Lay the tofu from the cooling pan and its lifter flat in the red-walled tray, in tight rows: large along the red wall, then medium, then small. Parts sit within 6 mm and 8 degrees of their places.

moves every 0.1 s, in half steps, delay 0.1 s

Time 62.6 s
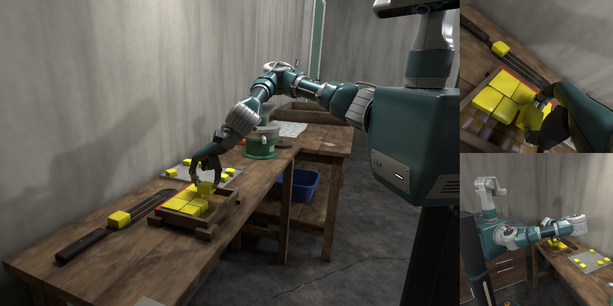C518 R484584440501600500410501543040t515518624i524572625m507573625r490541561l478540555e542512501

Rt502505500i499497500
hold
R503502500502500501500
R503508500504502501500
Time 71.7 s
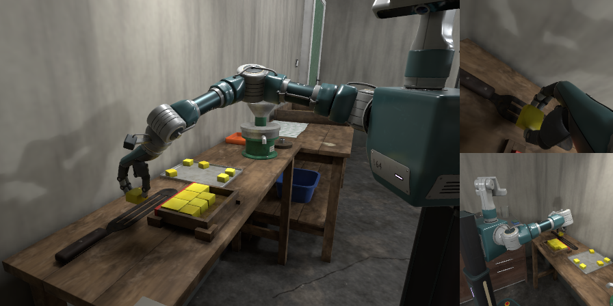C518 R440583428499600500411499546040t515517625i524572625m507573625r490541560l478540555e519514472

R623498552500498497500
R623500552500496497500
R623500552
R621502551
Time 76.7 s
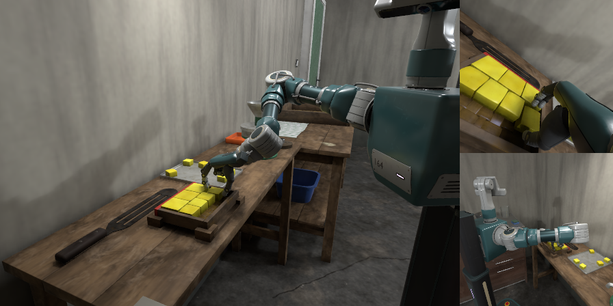C518 R490592449478597512413476543049t516514625i524574625m507581625r490541560l478540555e547520506

R491496509i502513501m500497500
R490498507i500506500m499497500r500500501l500500501
R493498503t499501500i499496500
R496498499i499493500
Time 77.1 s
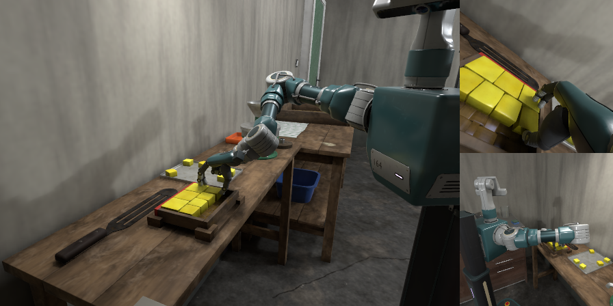C518 R488592451479597512413476544054t516513625i525585625m507579625r490541561l478540555e548520507

hold
hold
hold
R504498498t500499499i500503500m500503500r500500502l500500501
R505494496r500499503l500500502
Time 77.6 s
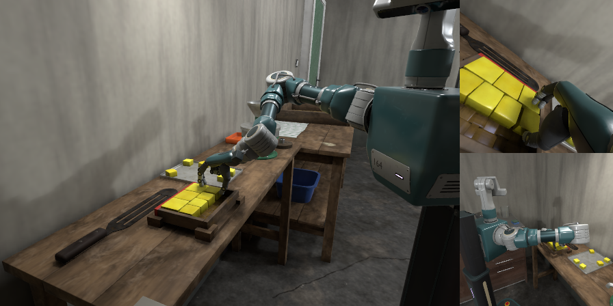C518 R487592451479597512413476544051t515512625i524579625m506579625r490541561l478540556e548520506

R505476496i499503500m500503500r500499503
R504462498r500500502
R505466506r500500502l501500501
R506480519t500504500i500497500m500497500l501499502
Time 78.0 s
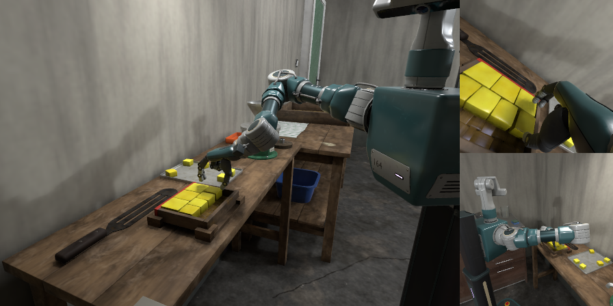C518 R488587451478597512413475544055t515512624i524582625m506582625r490541565l478540558e549519507

R512490555496506495500t500503500i500499500m500499500e570526540
R517496593494512488500t500505500i500498500m500498500r500500498l500500499
R521498618490518483500i500497500m500497500r499500500l500499500
R520500623488522482500t500503500i500498500m500498500r500500499l500500499
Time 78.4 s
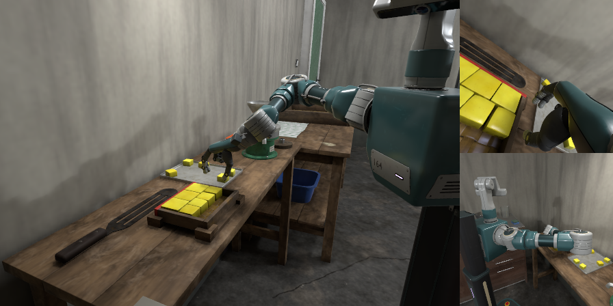C518 R490585465485598510415482549050t515515624i523580625m506580625r490540565l479540559e562522514

R521506618486522482500t500500501i500498500r500500501l500500501
R520514608487520483500t500502500m500499500
R516524581491514489500t500504500i500498500m500498500r500500498l501500499
R509532549495508494500t500499500i500499500m500499500r500500501l501500500
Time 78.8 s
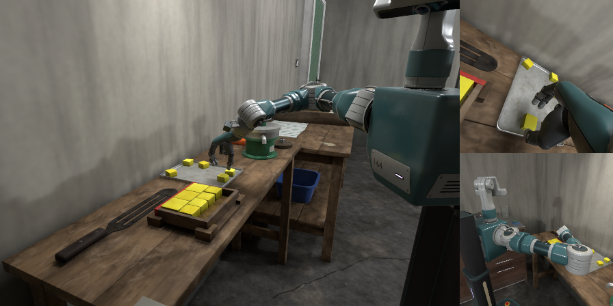C518 R495587489498600501422498563045t515517624i523578625m506578625r490540566l478539559e582529520

R505522521t500498500r500500501
Rl500500501
hold
hold
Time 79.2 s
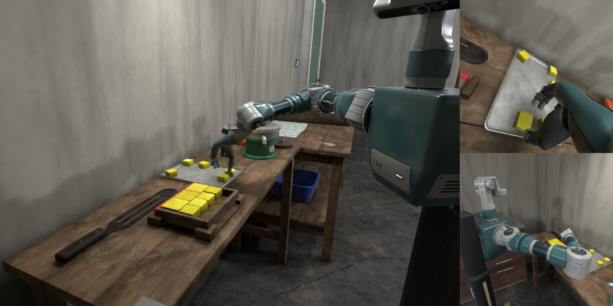C518 R495591494500600499423500564045t515517624i523577625m506577625r490540566l479539559e586531521

hold
hold
R501508498500492500500
R501520498502484501500
R503528500502480501500
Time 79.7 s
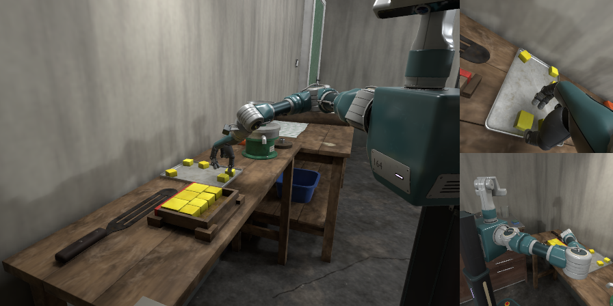C518 R495592494500600500421500561045t515516624i523577625m506577625r490540566l479539559e586531521

R503530500500482500500
R503528500500490500500
R501522498
R501512496
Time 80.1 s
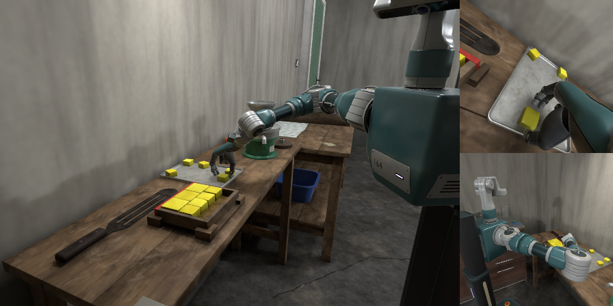C518 R495599494500600500415500553045t515516624i523577625m506577625r490540566l479539559e588532521

hold
hold
Rt501503500i500497500m500498500
Rt501505500i500495500m500495500
Ri500495500
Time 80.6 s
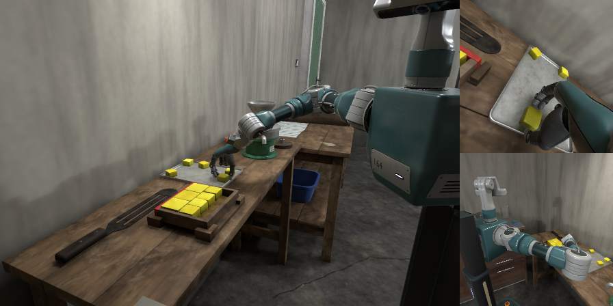C518 R495600494500600500415500553043t514517624i523576626m506576625r490540566l479539559e588532521

Rt500501500i500495500m500495500
Rt500499500i500495500m500495500
Ri500495500m500495500
Ri500495500m500495500
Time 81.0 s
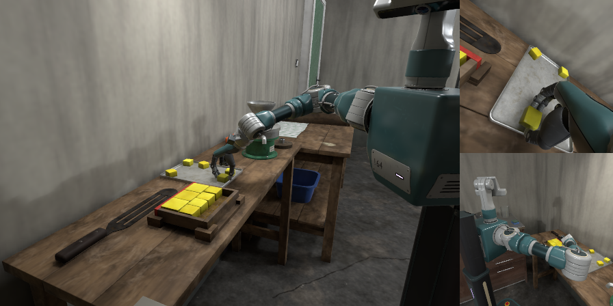C518 R495600494500600500415500553036t514518624i523569626m506569625r490540566l479539559e588532521

Ri500495500m500495500
Ri500494500m500495500
Ri500494500m500495500
Rt501506499i500499499m500499499r500500499
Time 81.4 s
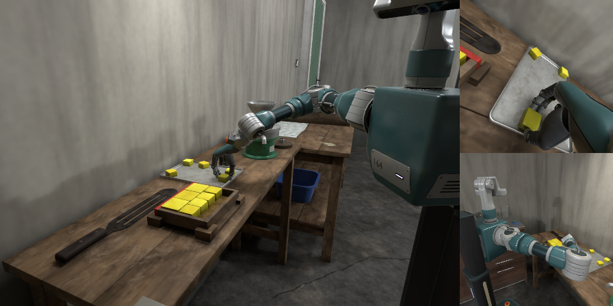C518 R495600494500600500415500553032t514516624i524564626m506564625r490540566l479539559e588532521

Rt501507500i500500499r500500497l500500498
hold
Rr500500497l500500497
Ri499498499r500500497
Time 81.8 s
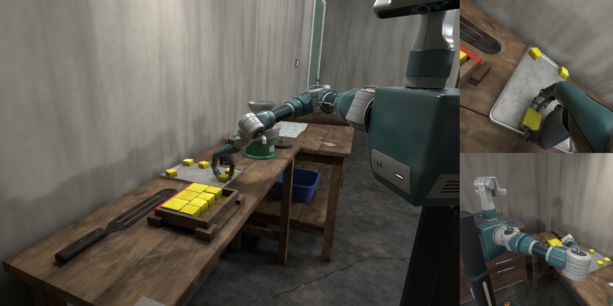C518 R495600494500600500415500553032t515518625i524565625m506565625r490540564l479539558e588532521

hold
hold
R501478498r500501499l500501499
R500452493
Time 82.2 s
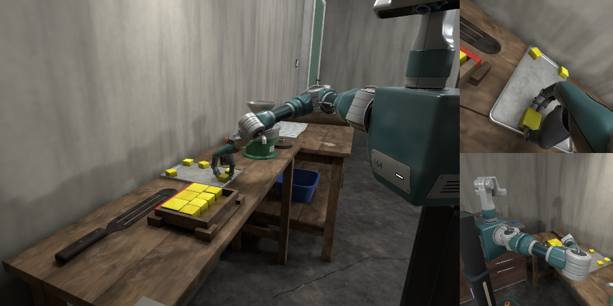C518 R495599494500600500415500553032t515518625i523565625m506565625r490540561l478539556e588532521

R497428470499514502500
R494422444500532500500
R486440413500546500500
R480468394500554500500
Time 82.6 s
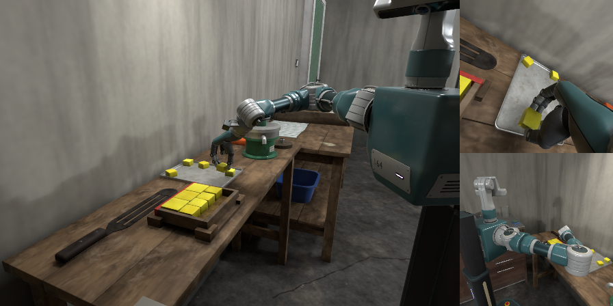C518 R494585486499600500424500565032t515518625i523565625m506565625r490541561l478540555e583530520

R481488390501558498500e343442441
R483496394501560498500
R484496399500560500500
R484498399500560500500e377472407
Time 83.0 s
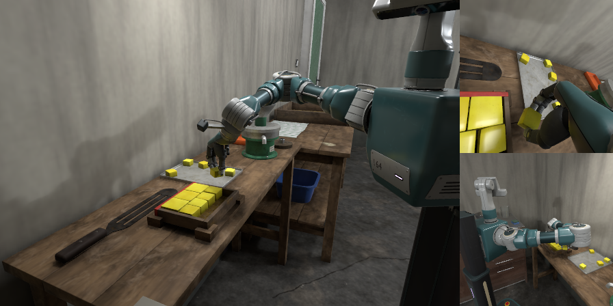C518 R490583464500600500457500590032t515518625i523565625m506565625r490541561l478540555e553519509

R484500399500558500500e391458394
R484500399500558497500e407446386
R485496398498560499500e422454382
R484496395500558500500e433466380
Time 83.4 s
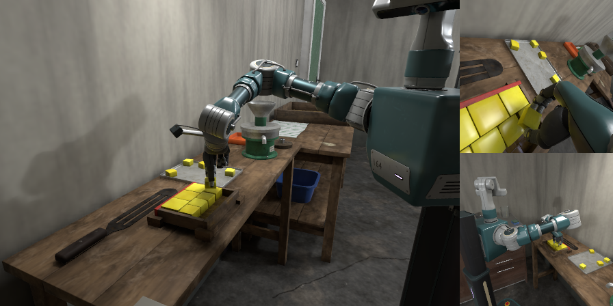C518 R486583444501600500499500600032t515518625i523565625m506565625r490541561l478540555e529511487

R484500392500554500500e443490385
R484502392498550499500e454498390
R487506412498536499500e470498409
R491506437499522502500e481500434
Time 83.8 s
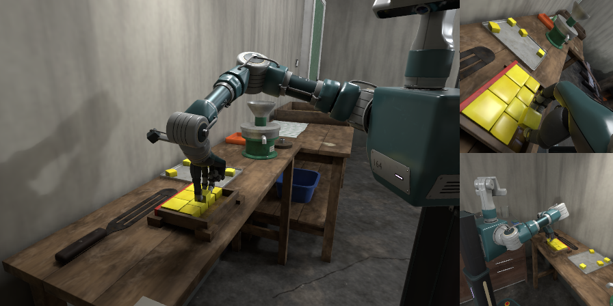C518 R483583421501600500537499593032t515518625i523565625m506565625r490541561l478540555e517506462

R496504468499510502500
hold
hold
R503500500t499504499i500498500
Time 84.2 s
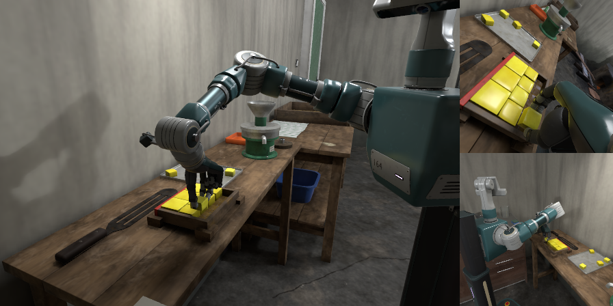C518 R482584416501600500543500590032t515518625i523565625m506565625r490541561l478540555e514506453

R504502498498500499500
R507510500492500487500
R509518504488500476500
R508522503490500480500
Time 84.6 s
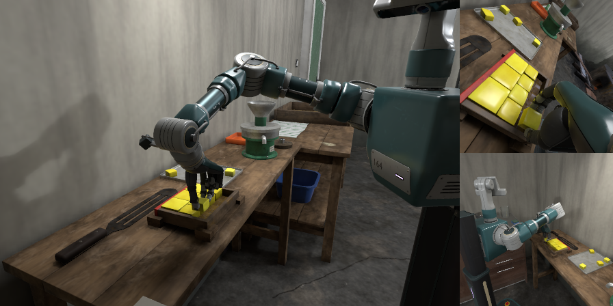C518 R483586416507600496543500590032t514518624i523565625m506565625r490541561l478540555e514508454

R504520501
R501512498
R497502500
R499502502
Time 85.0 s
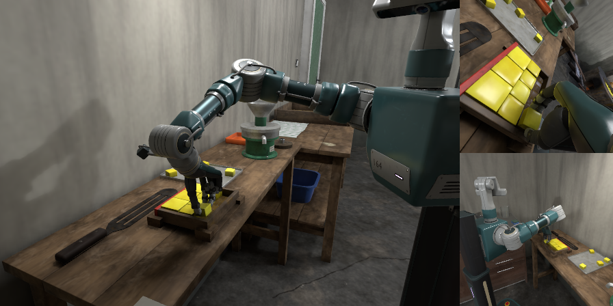C518 R483589416513599493543501590032t514518624i523565625m506565625r490541561l478540555e514511455

R503506500500500503500
R505506496505500511500t501505500
R508504496507500517500
R510504500499500522500
